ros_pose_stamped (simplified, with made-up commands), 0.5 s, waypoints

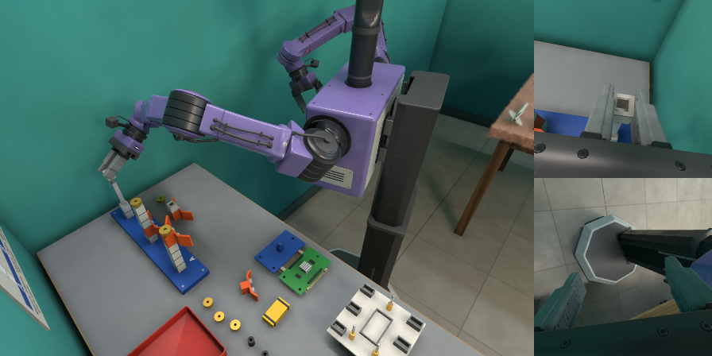R 255 -222 192, -49 -1 -87, -86 16 48, 94. L 643 416 207, 22 81 -54, 97 -26 0, 23. Base. Camera -142 796 758, 40 -65 -64, -87 -49 -6
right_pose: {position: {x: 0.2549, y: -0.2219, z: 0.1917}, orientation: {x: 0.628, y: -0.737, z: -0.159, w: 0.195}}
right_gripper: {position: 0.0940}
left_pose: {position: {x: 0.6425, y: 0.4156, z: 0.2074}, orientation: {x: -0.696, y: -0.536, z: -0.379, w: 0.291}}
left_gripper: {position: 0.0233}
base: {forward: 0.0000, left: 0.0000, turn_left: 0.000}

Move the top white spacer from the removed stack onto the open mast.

right_pose: {position: {x: 0.2550, y: -0.2218, z: 0.1917}, orientation: {x: 0.628, y: -0.736, z: -0.159, w: 0.195}}
left_pose: {position: {x: 0.6429, y: 0.4159, z: 0.1592}, orientation: {x: -0.695, y: -0.537, z: -0.380, w: 0.292}}
left_gripper: {position: 0.0135}
